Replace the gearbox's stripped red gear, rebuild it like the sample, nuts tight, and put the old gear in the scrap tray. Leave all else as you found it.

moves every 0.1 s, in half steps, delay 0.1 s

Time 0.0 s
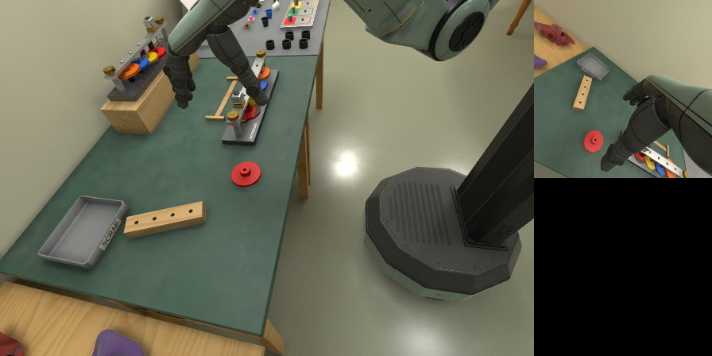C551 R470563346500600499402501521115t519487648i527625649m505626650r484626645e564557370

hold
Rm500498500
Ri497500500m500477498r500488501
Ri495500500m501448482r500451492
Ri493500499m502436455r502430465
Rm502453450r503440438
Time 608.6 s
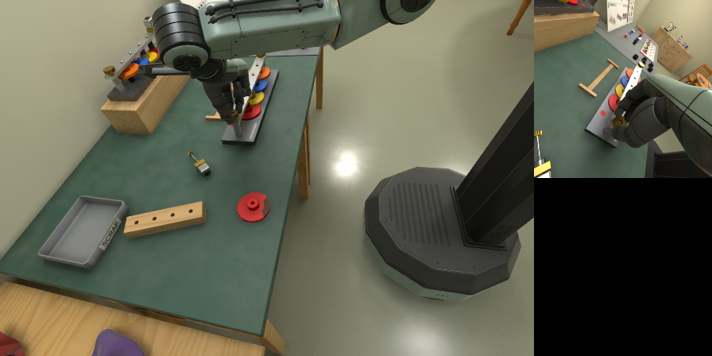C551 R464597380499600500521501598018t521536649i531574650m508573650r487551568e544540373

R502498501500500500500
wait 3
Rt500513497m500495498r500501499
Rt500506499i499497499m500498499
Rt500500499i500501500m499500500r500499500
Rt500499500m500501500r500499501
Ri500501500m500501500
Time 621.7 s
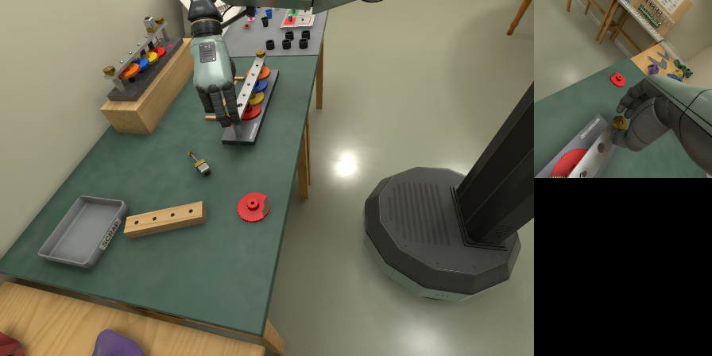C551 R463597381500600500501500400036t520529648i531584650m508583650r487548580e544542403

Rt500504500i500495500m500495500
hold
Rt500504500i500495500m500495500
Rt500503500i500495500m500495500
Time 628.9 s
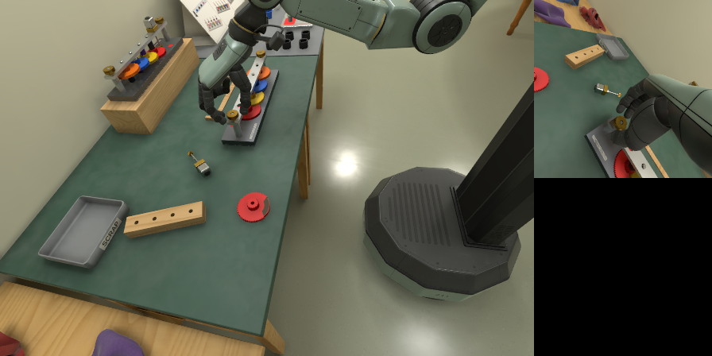C551 R463597381500600501405500468035t519529649i531583650m508583650r487548579e572567394

R500500500497428498500
R498498499497428498500
R500498500499426497500
R500500500499426497500
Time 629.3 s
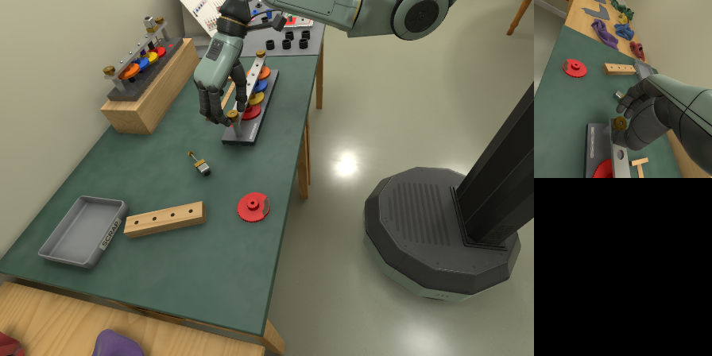C551 R463597381500600501436500423035t519529649i531583650m508583650r487548579e562560400

R500498500498430499500
R500496500498434499500
R502498501499442497500
R500498500499466497500
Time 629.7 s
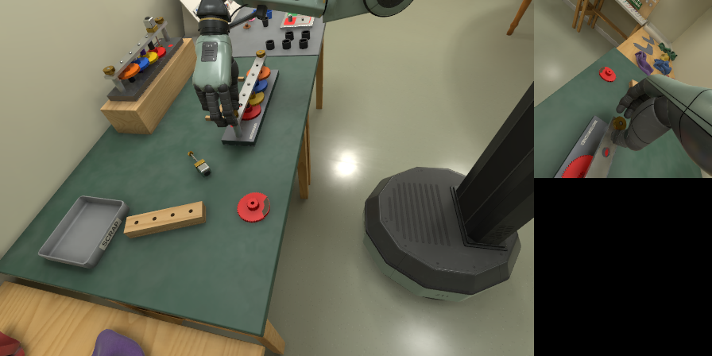C551 R463597380499600501485501401035t519529649i531583650m508583650r487548579e548547402

hold
hold
hold
R500500500t501501500m500499500
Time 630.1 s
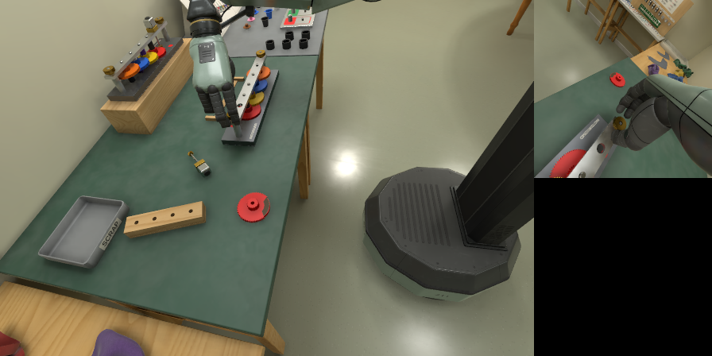C551 R463597380500600500501500400035t519529649i531583650m508583650r487548579e543542402

Rt501505500i500497500m500496500
Rt500506500i500495500m500495500
Rt500506500m500495500
Rt500500499i499495500m500495500
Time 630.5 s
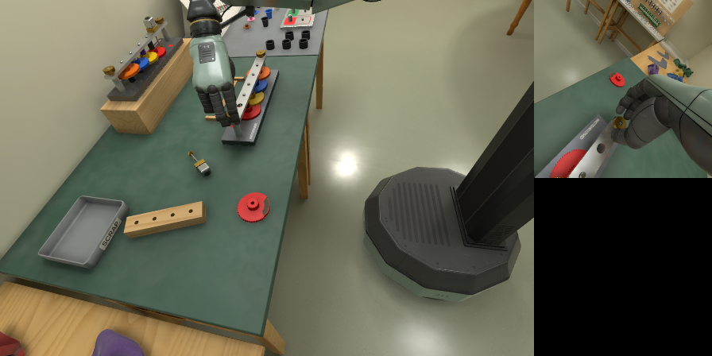C551 R463597380501600500500500400028t519532649i531580650m508579650r487548579e543542402

Rt500499499i500495500m500495500
Ri500495500m500495500
Ri500495500m500494500
Ri500495500m500497500
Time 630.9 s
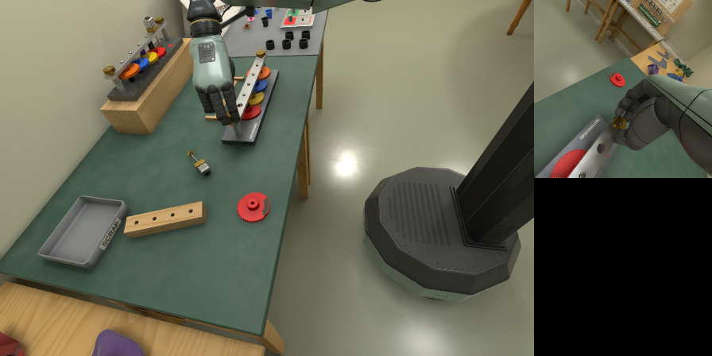C551 R463597380501600500500500400024t519531648i531574650m508574650r487548579e543542402

R500500500500516500500i500495500m500500499
R499500502500542500500i500499500m500498499
R501500503500558500500t501506499i499499499m499495498r500500499
R502500501500566500500t501511498i499496498m499493498r500500497
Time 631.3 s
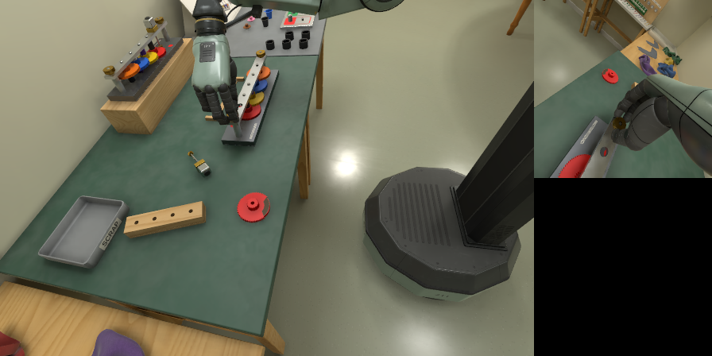C551 R463597380501600500479501402022t519531648i531571650m509573650r487548579e547547402

R500502500499572502500t501513497i499494498m499492497r500500496
R500502500499574502500i499494498
R500502500500574500500i499494498m500492497r500500497
R500502500502572501500r500500497
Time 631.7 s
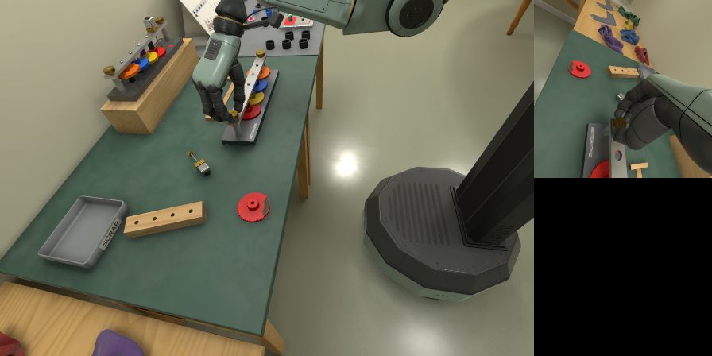C551 R463597381501600499431500428018t519534648i531571650m508572650r487548575e562560400

R501502498502570501500r500500497
R503502499500570500500r500501497
R503502499500568500500r500501497
R503502499503568499500
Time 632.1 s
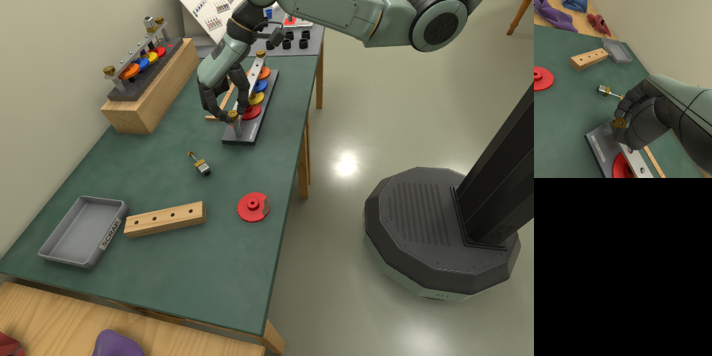C551 R463597381500600498403500474018t519534648i531570650m508572650r487549571e572567395

R503502499503568499500r500501497
R503502499501568498500
R503502499501570498500
R502502497501570498500r500502499
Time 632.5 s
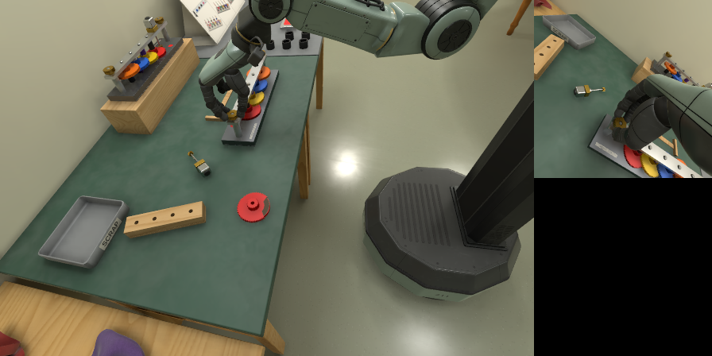C551 R463597381500600498404500527018t519534648i531571650m508572650r487550568e574568389

R502500497501572498500
R502502497501574498500
R502502497501576498500
R503502495502576497500
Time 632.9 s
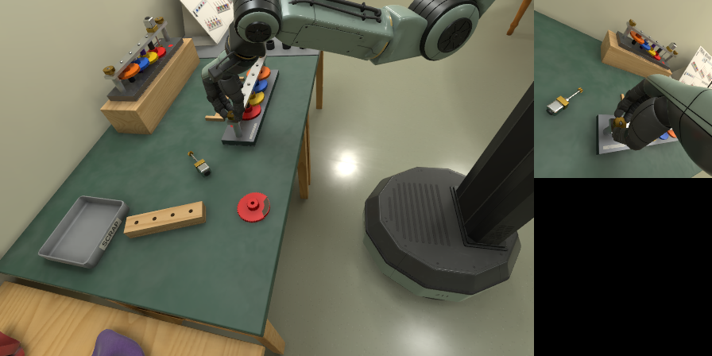C551 R463597381499600498433501574018t519534648i531571650m508572650r487552567e569564382

R503502495502578497500
R503500495501578498500
R503500495499570497500
R501500496499564497500
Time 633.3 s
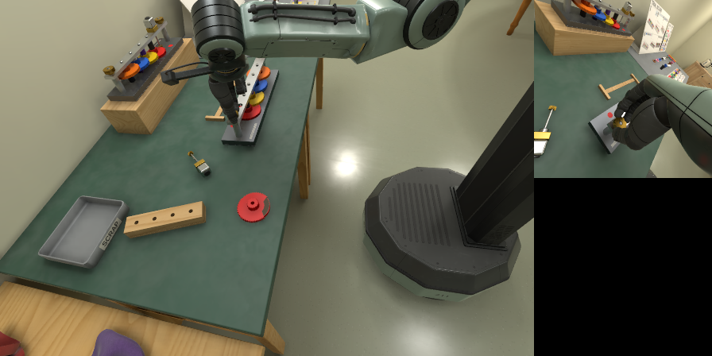C551 R463597381498600499486501599018t519534648i531571650m508572650r487552567e556553375

R501500496499558497500
R501500496499536497500
hold
R501498496499502497500
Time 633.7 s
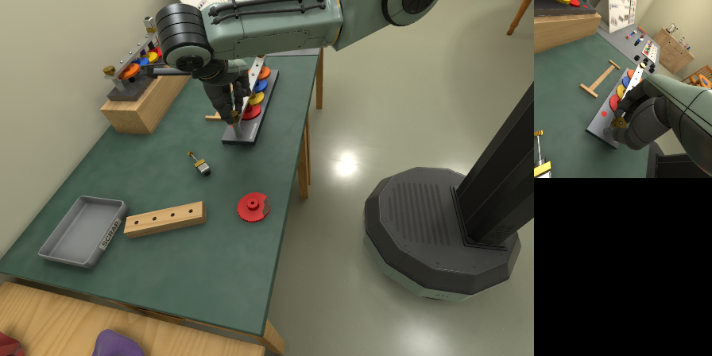C551 R463597381498600500520501598018t519534648i531571650m508572650r487552567e545541373

hold
hold
R500500500500500500500
hold
hold
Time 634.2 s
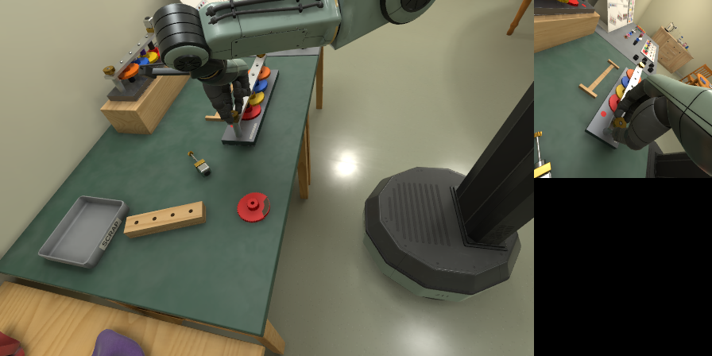C551 R464597381498600500521501598018t519534648i531571650m508572650r487552567e544540373

hold
R500500500
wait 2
Rm500491496
hold
Rt501506499i499497499m500495498
Rt500501500i500501500m499500500
Rt500499500m499501500
Ri500501500m500501500
Rt500499500i500501500m500501500
Ri500501500m500501500
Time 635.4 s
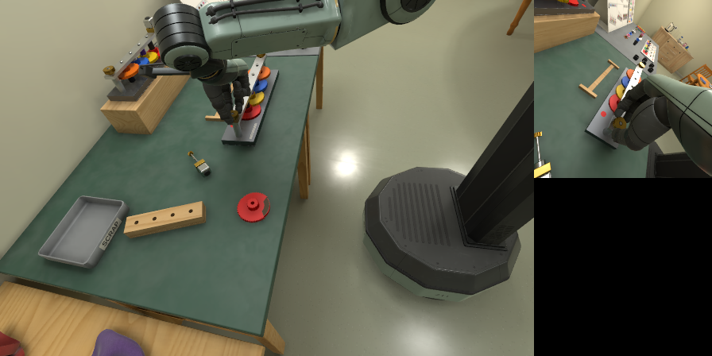C551 R464597381499600500521501598022t519532648i531572650m508573650r487552567e544540373

Rt500495500i500506500m500505500r500500501
Rt500493500i500510500m500511499r500498505
Rt500495500m500509499r500497508
Rt500499500i499505500r500497508
Rm500501500r500499506
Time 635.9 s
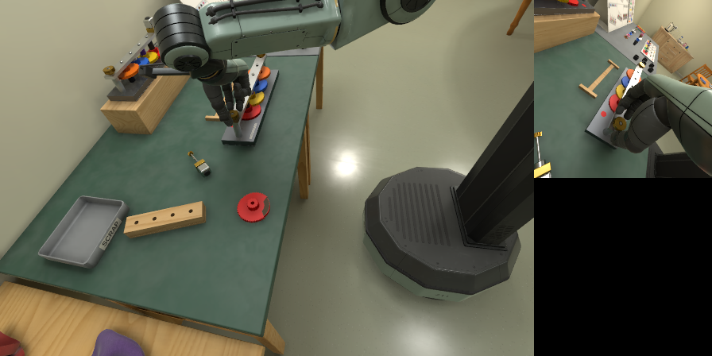C551 R463597381499600500521501598037t519526648i531581650m508582650r487550572e544540373

Rt501502500r500500504
R500500500500484500500t501503500r500500503
R499500497498458499500
R502500494500444500500
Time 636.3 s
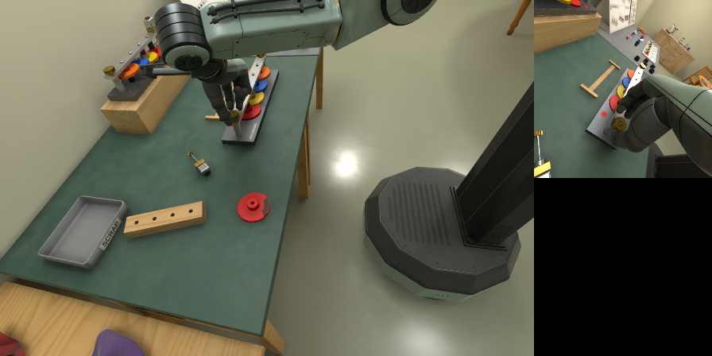C551 R463597381499600500516501599036t519528648i530583650m508584650r487549579e546542373

R501500496502436501500
R501502498500426500500
R499502502500422500500
R499502502499422502500
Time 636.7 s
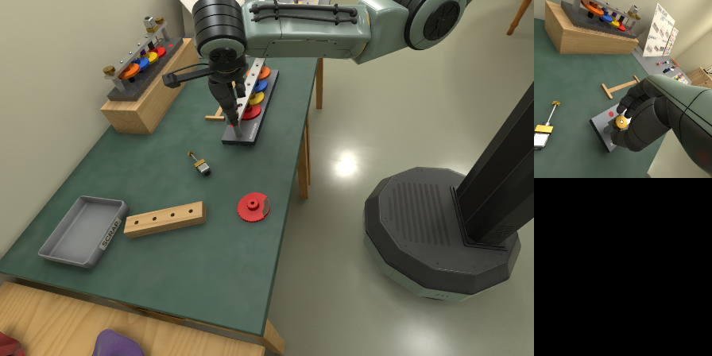C551 R463597380500600499467501594035t520529648i530583650m508584650r487548580e559555376

R500500500499424502500
R502500501499426502500
R502500501499428502500
R500500500499428502500
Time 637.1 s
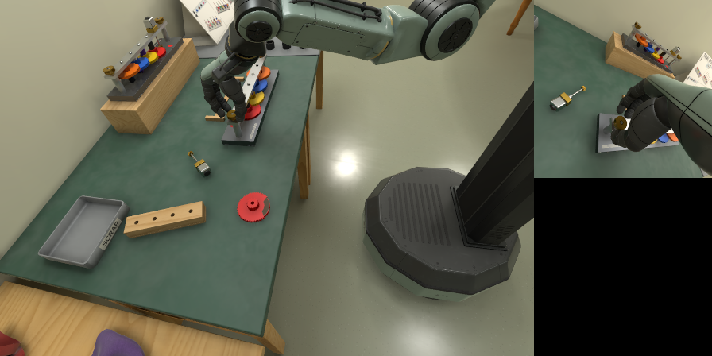C551 R463597381501600499419501559035t520529648i530583650m508584650r487548580e570565383

R500500500499430502500
R500500500497432501500
R500502500497432501500
R499500502497432501500
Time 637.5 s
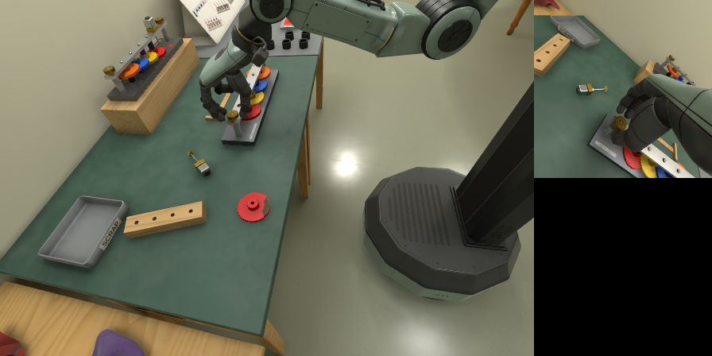C551 R463597381500600500400500509035t520529648i530583650m508584650r487548580e575568390

R499500502498432499500
R497500501498432499500
R498500499498430499500
R500500500498430499500
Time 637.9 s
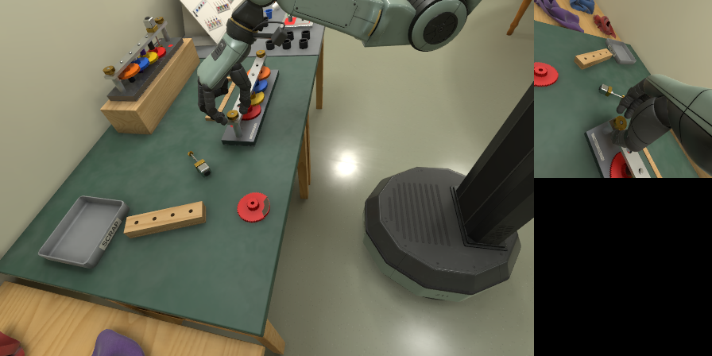C551 R463597381500600501410500457035t520529648i530583650m508584650r487548580e570566396

R501500503498428499500
R501498503497426498500
R499498502497426498500
R500498500499428497500
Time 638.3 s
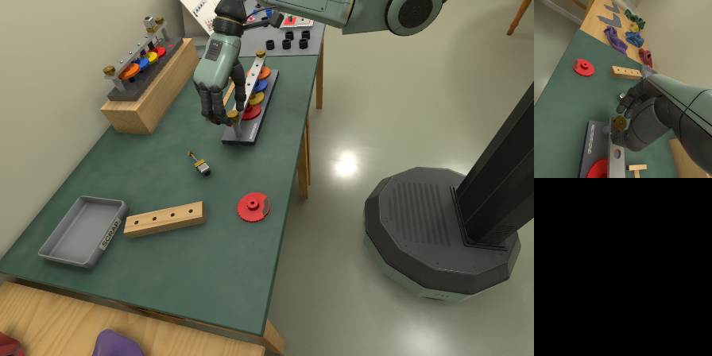C551 R463598381499600501447500415035t520529648i530583650m508583650r487548580e559558401

R501498498499434497500
R501498498498440499500
R500498500498464499500
R498498499
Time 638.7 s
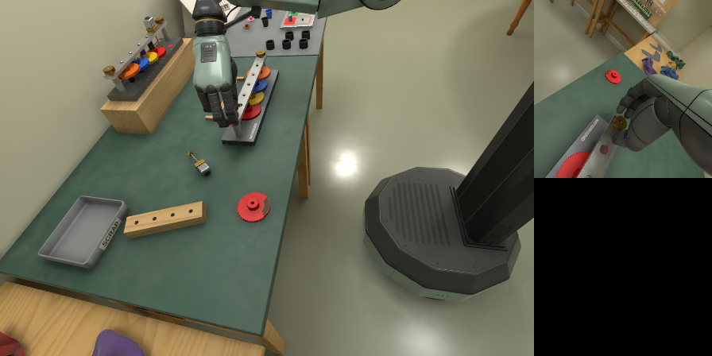C551 R463598381500600500496500400035t520529648i530583650m508583650r487548580e545544403

hold
hold
hold
Rt500502500i500497500m500497500
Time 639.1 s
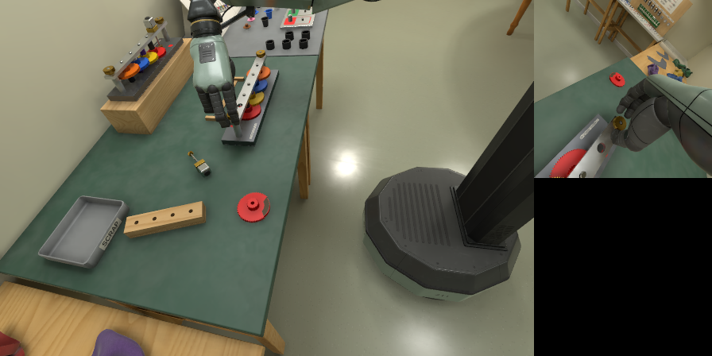C551 R463598380500600500500500400035t520529648i530583650m508583650r487548580e543542403

Rt500503500i500496500m500496500
Ri500496500m500496500
Rt500503500i500496500m500496500
Rt500503500i500496500m500496500
Ri500496500m500496500
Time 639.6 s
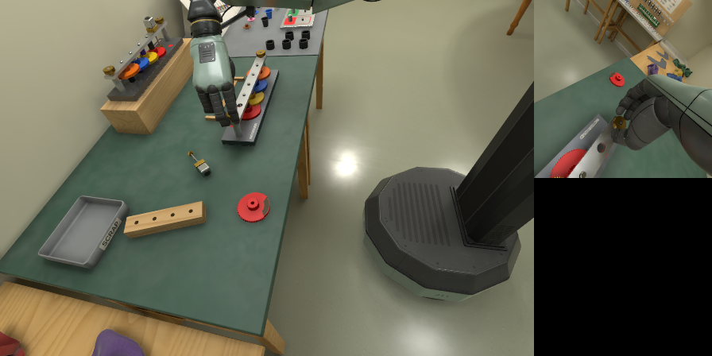C551 R463598381500600500500500400027t520532648i530578650m508579650r487548580e543542403

Rt499498500i500496500m500496500
Ri500496500m500496500
Ri500498500m500495500
Ri500501500m500495500
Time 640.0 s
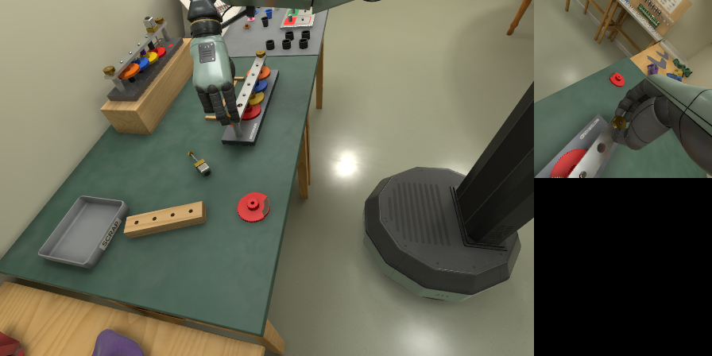C551 R463598380500600500500500400023t519532648i531574650m508574650r487548580e543542403

R502500501500514500500t500505499i500498499m500499499
R501500503500538500500t501509499i499496499m500498498r500500497
R502502501500556500500t501508499r500500496
R502500501500564500500t501507499i499495499m500496498
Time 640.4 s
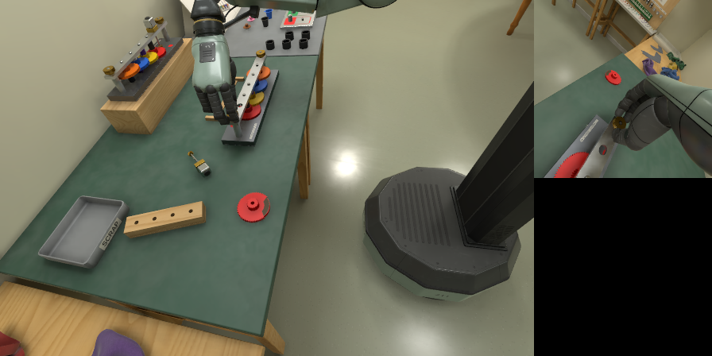C551 R462598381500600500486500401020t519533648i531573650m508573650r487548579e547547403

R500502500500570500500t502508498r500500497
R500502500500576500500t502509498i499494498m500494498r500500497
R502502501500576500500t502510498i499494498r500500497
R503502499502572501500r500500497
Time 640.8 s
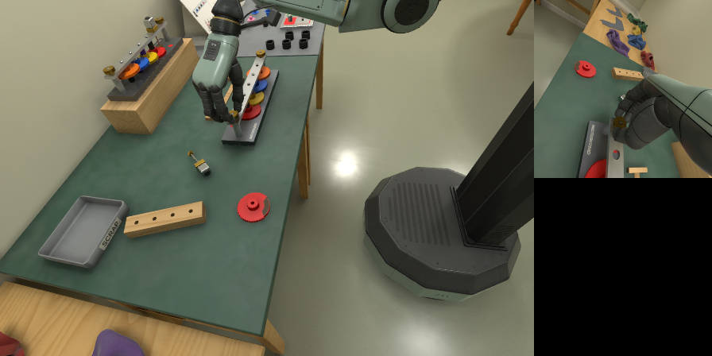C551 R463598381501600500437500422019t518534648i531572650m508573649r487549574e561559400

R501502498502570501500r500501497
R501502498500570500500t503509498r500501497
R501502498500568500500
R501502498503568499500r500501498
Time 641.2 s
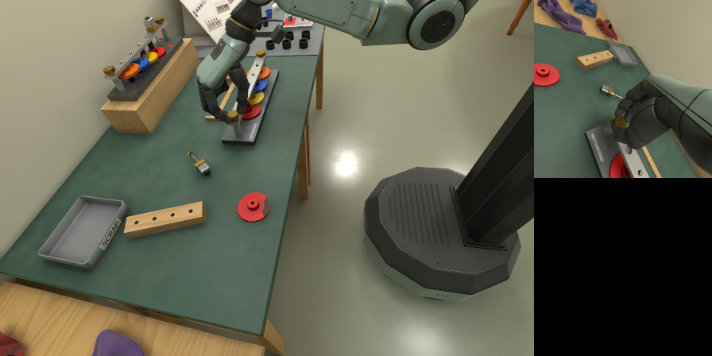C551 R463598381501600499406500467019t518535648i531572650m508573650r487549570e572566395

R501502498503568499500
R501500498502568501500
R502500497501570498500r499502499
R502500497501570498500
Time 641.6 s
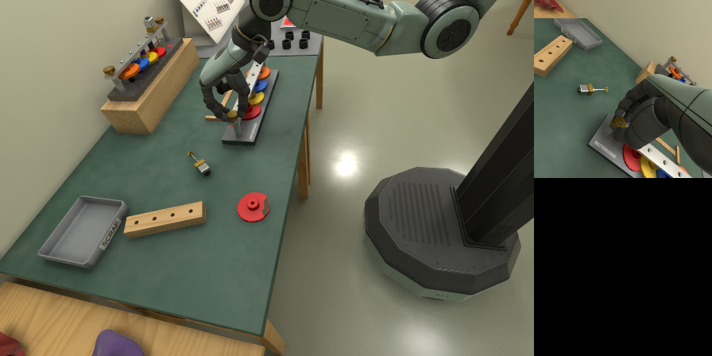C551 R463597381500600498402500519019t519535648i531572650m508572650r487550569e575568389

R501500496503570499500
R501502496503574499500
R501502496501576498500
R501500496501578498500
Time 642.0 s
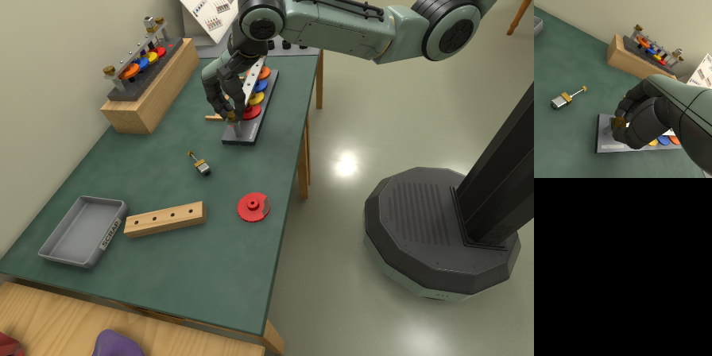C551 R463598381499600498427500568019t519535648i531573650m508572650r486552568e569564382

R501500496501578498500
R501500496501578498500
R501500496499572497500
R501500496499564497500
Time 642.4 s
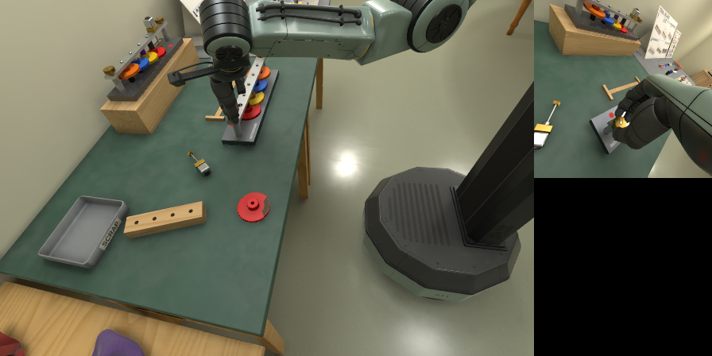C551 R464598381498600499478501598019t519535648i531573650m508572650r486552568e557554376

R501500496499558497500
R501500496499538497500
R499498497499514497500
hold
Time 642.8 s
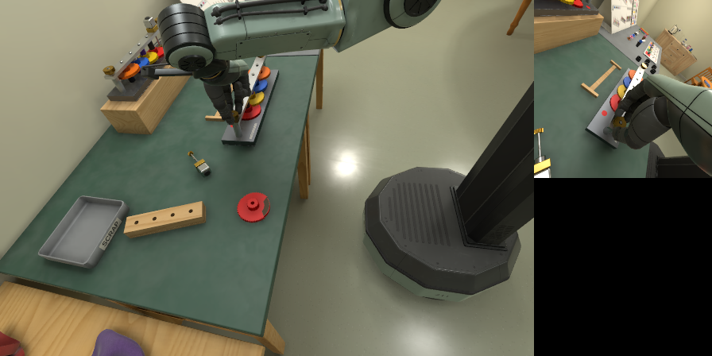C551 R464598381498600499519501598019t519535648i531573650m508573650r486552568e545541373

hold
R501500496t502506499i499496499m500497499
Rt500501500i500499500m500499500
Rt500499500i500501500m500501500
R499500497501500498500
Rt500499500i500501500m500501500
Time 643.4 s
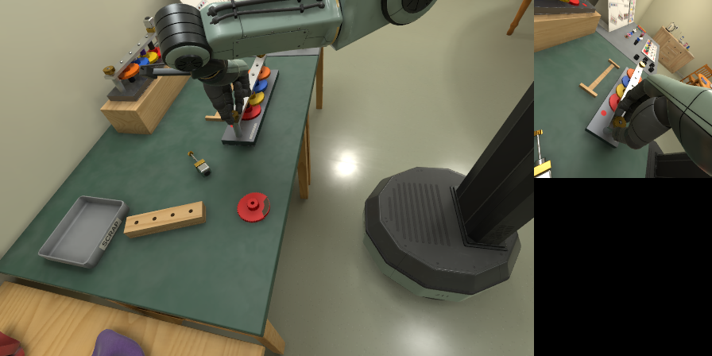C551 R464597380498600499520501598021t519534648i531574650m508574650r486552568e545541373

Rt500498500
R501500498t500496500i500504500m500504500
Rt500494500i499509499m500510499r500498505
Rt500496500i499510499m500510499r500499506
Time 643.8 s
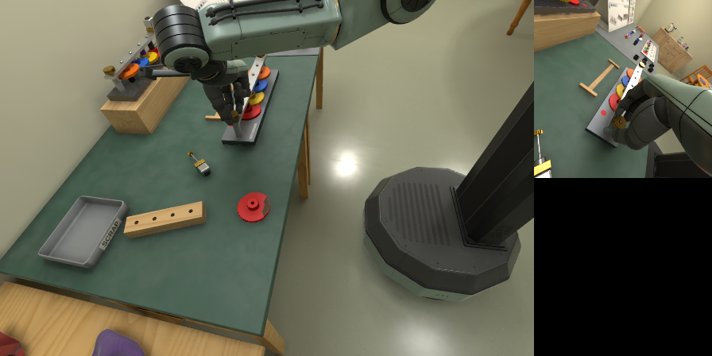C551 R464597380499600500521500598025t519532648i531576650m508576650r486552568e544540372

Rt500499500i500505500m500505500r500499506
R500500500500490500500r501499506
R500500500500466500500i500498500m500499500r501498505
R500502500500448500500m500499500r501498504
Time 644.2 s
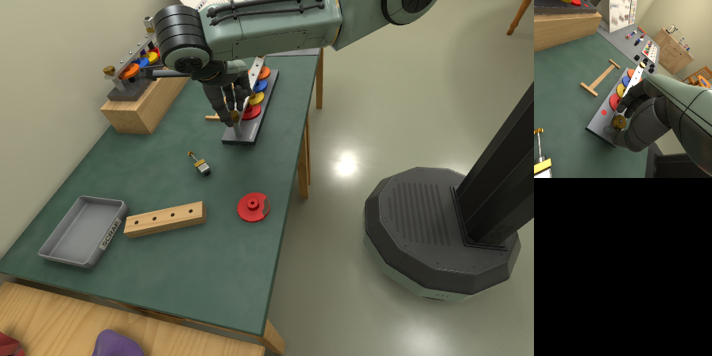C551 R464598380499600500517500598037t519529648i531585650m508584650r486550575e545541372

R500500500500440500500i500499500
R502500501499432502500r500500501
R501500503499426502500
R501500503500424500500
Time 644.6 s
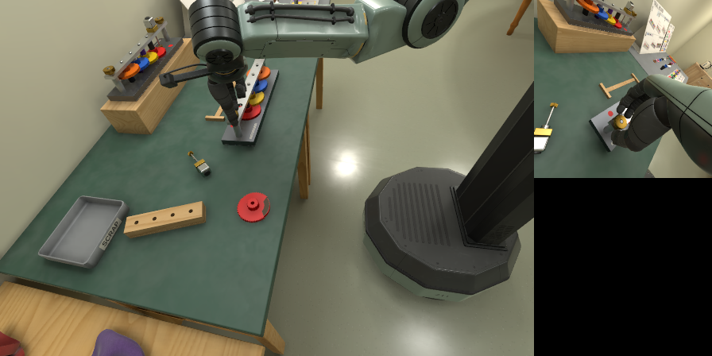C551 R464598380500600499472501596035t519529648i531583650m508584650r487548579e557554376

R499500502502424501500r500500501
R500502500499424502500
R500502500499426502500
R500500500499428502500
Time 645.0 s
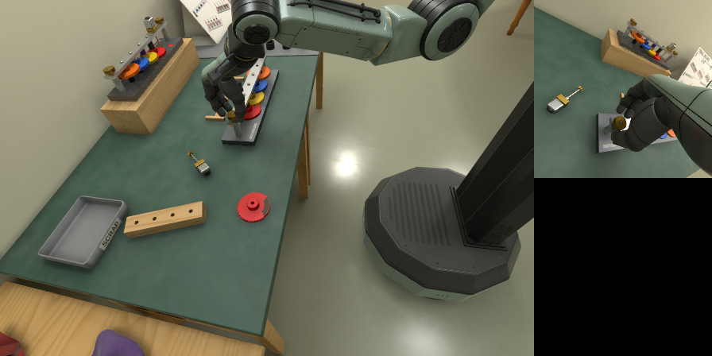C551 R463598381501600500423501564035t519529648i531583650m508583650r487549580e569564383

R500500500497430501500
R500500500497432501500
R500502500499432502500
R500502500497432501500
